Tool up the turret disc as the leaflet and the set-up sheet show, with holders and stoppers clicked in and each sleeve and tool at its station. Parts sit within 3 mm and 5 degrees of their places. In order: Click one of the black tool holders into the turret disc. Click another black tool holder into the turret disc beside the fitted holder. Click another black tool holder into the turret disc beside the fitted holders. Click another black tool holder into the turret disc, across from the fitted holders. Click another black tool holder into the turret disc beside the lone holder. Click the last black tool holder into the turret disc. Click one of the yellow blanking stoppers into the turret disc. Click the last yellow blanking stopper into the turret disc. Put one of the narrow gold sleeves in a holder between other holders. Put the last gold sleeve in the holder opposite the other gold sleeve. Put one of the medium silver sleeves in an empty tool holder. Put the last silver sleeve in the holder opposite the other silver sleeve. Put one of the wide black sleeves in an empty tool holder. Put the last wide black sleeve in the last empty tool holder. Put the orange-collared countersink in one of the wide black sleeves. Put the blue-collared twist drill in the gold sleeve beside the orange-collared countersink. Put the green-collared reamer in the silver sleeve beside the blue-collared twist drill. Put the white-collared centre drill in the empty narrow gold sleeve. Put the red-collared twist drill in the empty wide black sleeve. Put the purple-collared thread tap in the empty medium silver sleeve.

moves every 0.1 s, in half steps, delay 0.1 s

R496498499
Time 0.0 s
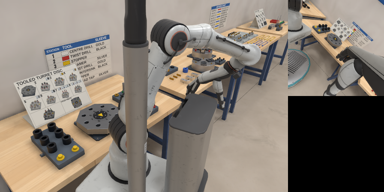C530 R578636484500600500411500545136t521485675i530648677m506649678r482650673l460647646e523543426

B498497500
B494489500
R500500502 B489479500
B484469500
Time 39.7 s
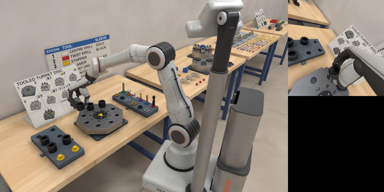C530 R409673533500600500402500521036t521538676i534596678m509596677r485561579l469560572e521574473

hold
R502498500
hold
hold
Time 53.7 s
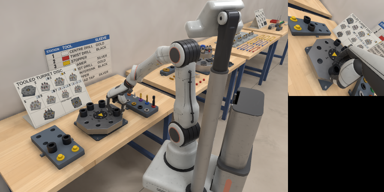C530 R461686536500600500402500521036t521538676i534596678m508595678r486561580l469559572e543567462

hold
R502512498
R502522498
R502530498
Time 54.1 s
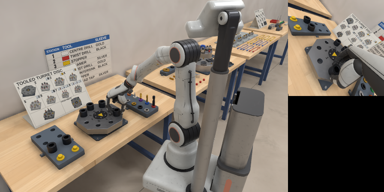C530 R461686536500600501402500521036t521538676i534595677m508595677r486561580l469559572e543567462

R502536498
R502534498
R504528497498498498500
R504514497
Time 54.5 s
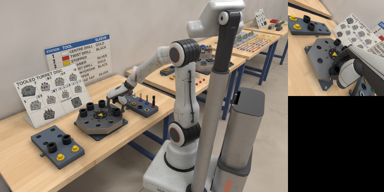C530 R461687536499600501402499521036t521537676i534594677m508594676r486561580l469559572e542567463

R502502498
R502490498
R502482498
R502482498
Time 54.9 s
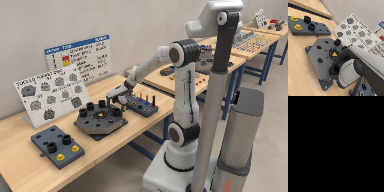C530 R461687536500600500402500520036t521537676i534595677m508594677r486561580l469559572e543568462

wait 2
R502486498t502522494i498489497m500490496
R502488498t500499500i500499500m500499500
Ri500501500m500501500
Rt500499500i500501500m500501500
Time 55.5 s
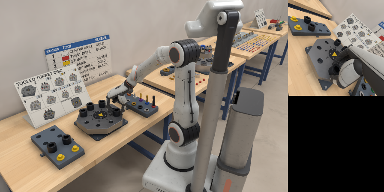C530 R461686536500600500402500520040t521535677i534597678m508597678r486561580l469559572e543567462

R502486500t500499500i500502500m500501500
R500478498t500498500i500502500m500501500
R494466493t500491500i500508500m500508499r500499502l500500503
R485458485t500493500m501509499r500497509l500498505
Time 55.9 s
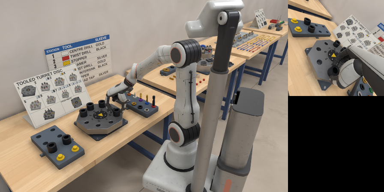C530 R460681535500600500402500520047t521532677i534601678m508600678r486561580l469559573e544567460

R467460470t500496500i499504500m501505500r500499507l501496506
R450468455i499499500m501500500r500499504l501498507
R437482444t500501500r500500503l500500504
R429490435i500499500m500499500l500501504
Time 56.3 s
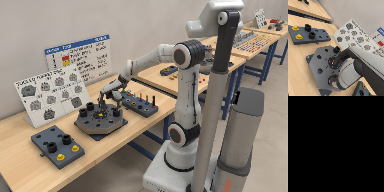C530 R450674526501600500402501520055t521528677i533604678m509605678r486558588l469556581e546567456

R427498431r500500503
R427500431500500502500r500500503l501500502
R424502430r500500503l501499501
R427500431r500499502l501499501
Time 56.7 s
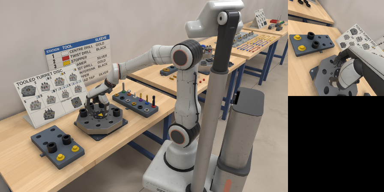C530 R434675511501600500402501520054t521529676i534604678m509604678r486558592l469556584e543567456

R425502432r500499502
R424502430
R424502430
R429502433
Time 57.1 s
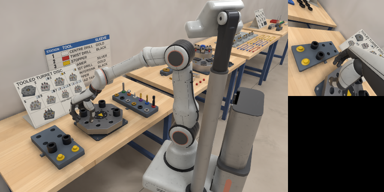C530 R417675496501600500402501520054t521529676i534604678m509604678r486557594l470555584e536568458

R432504436
R434506438
R447512450
R462516465
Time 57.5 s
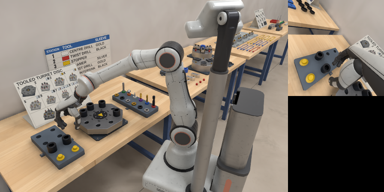C530 R402677483501600500402501520054t521529677i534604678m509604678r486557594l470555584e526570458

R479518480
R492516489
R500508498
hold
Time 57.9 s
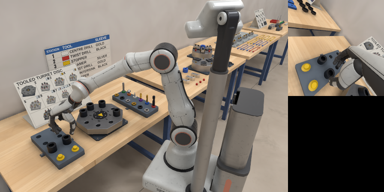C530 R399680480501600500402501520054t521529677i534604678m509604678r486557594l470555584e523571458

hold
hold
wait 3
R504498501
hold
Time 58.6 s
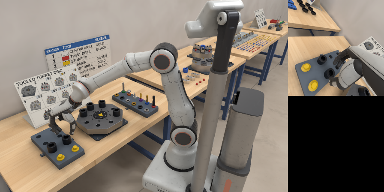C530 R399680480500600500402500520054t521529677i534604678m509604678r486557594l470555584e523571458

R504498501
hold
hold
R502518500
R502538500
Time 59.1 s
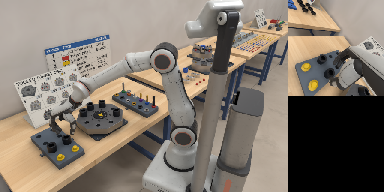C530 R399680480500600500402500520054t521529676i534604678m509604678r486557594l470555584e522571458

R502548500
R502544500
R504536499
R504526499
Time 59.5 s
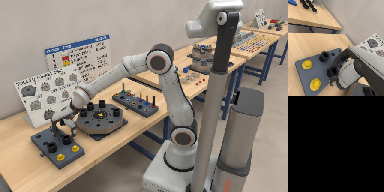C530 R399691480501600500402501520054t521529677i534604678m509604678r486557594l470555584e518573459

R502514502
hold
hold
hold
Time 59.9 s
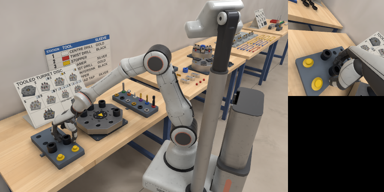C530 R399694480500600500402500520054t521529677i534604678m509604678r486557594l470555584e517573459

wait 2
Rt500505500i500495500m500495500
Rt500511500i500489500m500489500
Rt500511500i500488500m500488500
Rt500510500i500498500m500494500
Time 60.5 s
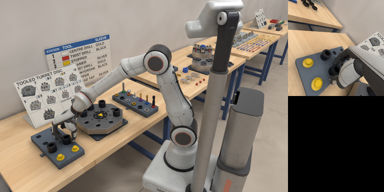C530 R399694480500600500402500520040t521535677i534596679m509597678r486557594l470555584e517573459

Rt501513496i499494498m500495497r500500498l500500499
Rt503530490i498486495m499488494r500500496l501500496
Rt505541484i497479493m499480491r500500496
Rr500500496l501501496
